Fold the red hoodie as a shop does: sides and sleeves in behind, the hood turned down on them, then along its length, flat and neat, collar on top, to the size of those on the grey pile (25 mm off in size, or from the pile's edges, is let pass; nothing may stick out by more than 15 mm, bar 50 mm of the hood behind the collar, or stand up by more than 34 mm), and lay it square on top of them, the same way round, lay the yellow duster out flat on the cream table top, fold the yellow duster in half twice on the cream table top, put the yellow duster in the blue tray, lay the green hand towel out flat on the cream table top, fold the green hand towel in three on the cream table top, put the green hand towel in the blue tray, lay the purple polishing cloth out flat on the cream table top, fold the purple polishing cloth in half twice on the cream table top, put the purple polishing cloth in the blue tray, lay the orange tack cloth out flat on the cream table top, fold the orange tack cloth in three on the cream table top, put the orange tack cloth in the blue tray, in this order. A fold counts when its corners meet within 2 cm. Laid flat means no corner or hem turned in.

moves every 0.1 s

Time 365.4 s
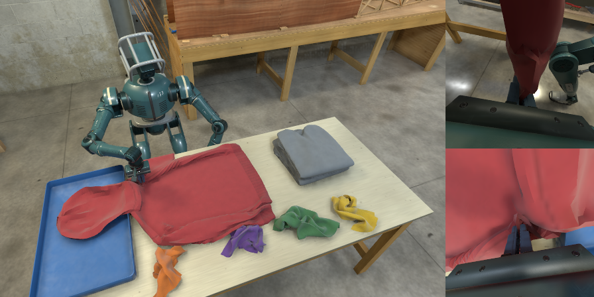C544 R397776470498600508405500468004e334739501 L424864535425556466463508593005e497770574

L508483516502499486500
L507482517503499486500
L507482517503499486500
L509483517502499486500
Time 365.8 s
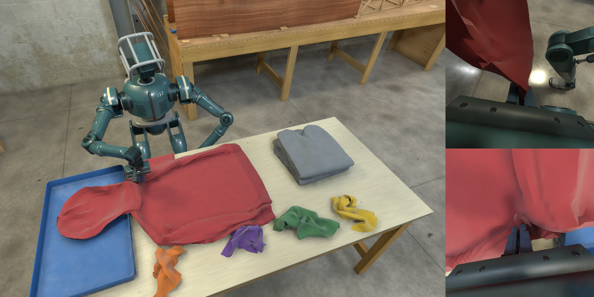C544 R397776470498600508405500468004e334739501 L427856543440573467464512593005e508767589

L511484517502498486500
L512483516503498486500
L508480510505499486500
L503478505506499486500
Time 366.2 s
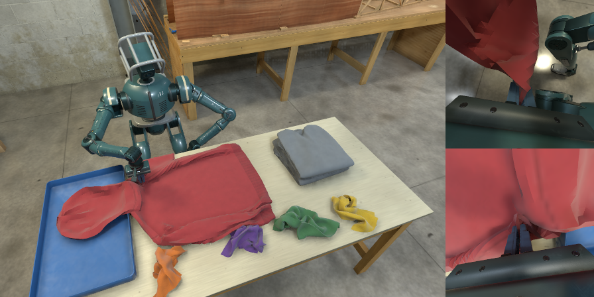C544 R397776470497600508405500468004e334739501 L431847548457586471465514593005e511767601

L502477503507500486500e500493484
L502478503508500487500
L502477503508500487500
L502475503507500487500
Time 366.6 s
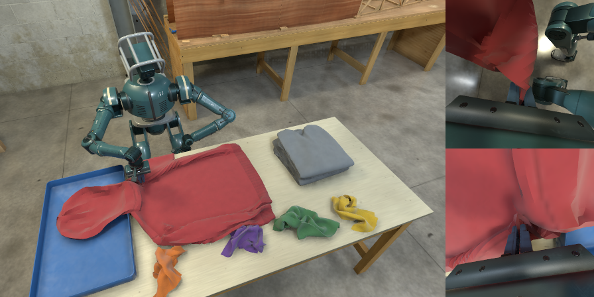C544 R397776470497600508405500468004e334739501 L432837550475595481467510594005e511765594

L502468502506500490500
L500460500505500493500
L499458499505500494500
L499458498505500494500e497482475
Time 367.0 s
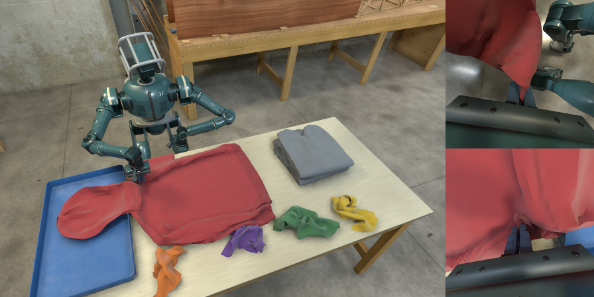C544 R397776470497600508405500468004e334739501 L432819550486598489467506594005e510760585

L499459498505500495500
L499459498504500495500
L499459499504500495500
L499459499504500495500
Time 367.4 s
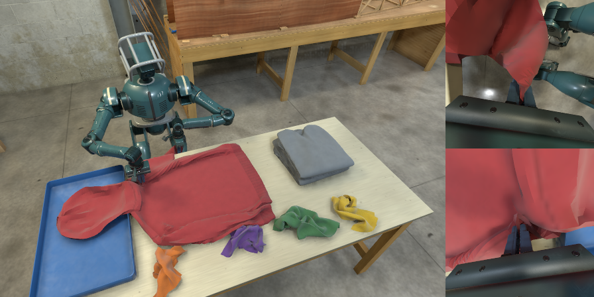C544 R397776470497600508405500468004e334739501 L432800549494600495467503595005e508751575

L499460495503500496500
L500461490
L502462488
L502462487
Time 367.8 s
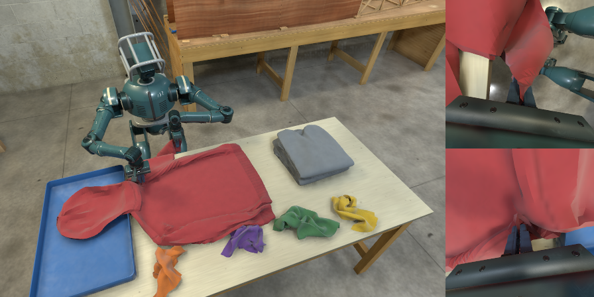C544 R397776470497600508405500468004e334739501 L432783545497600497468502595005e506742568

L501462487e498475492
L501462487
L502461487e498468495
L501464488e497467497
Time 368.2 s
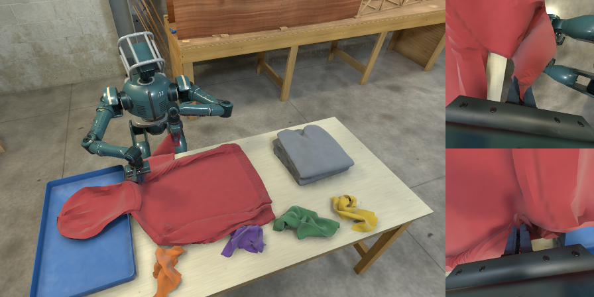C544 R397776470497600508405500468004e334738501 L433765539497600497468502595005e505730565

L501479493
hold
L500499499
hold
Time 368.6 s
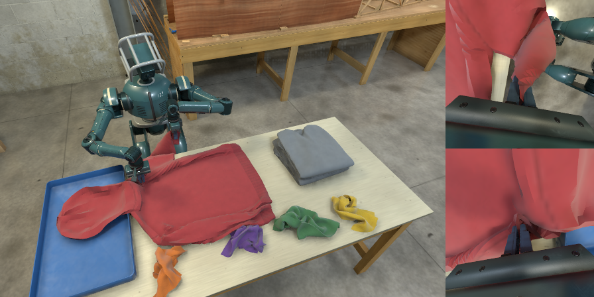C544 R397776470498600508405500468004e335739501 L433762538497600497468502595005e504725565

hold
hold
hold
L504486493497501499500e501488502
L508471485494500498500e502472506
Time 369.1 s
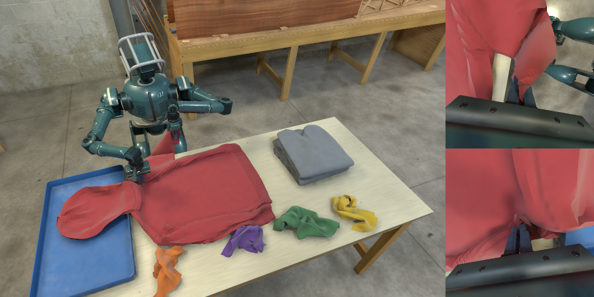C544 R397776470497600508405500468004e335739501 L434760537497600495468504595005e504723565

L509466483493500498500
L509467484493500498500e500474507
L509466483493500498500e500471509
L509466482493500498500
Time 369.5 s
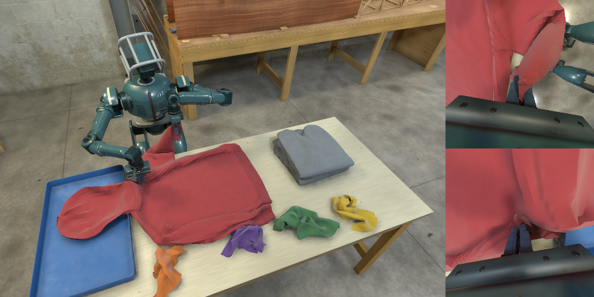C544 R397776470497600508405500468004e334739501 L438744529500599484468515594005e504710568

L509466481493500498500e497480506
L508467481492500498500e497475509
L508467483492500498500
L509465483493499498500
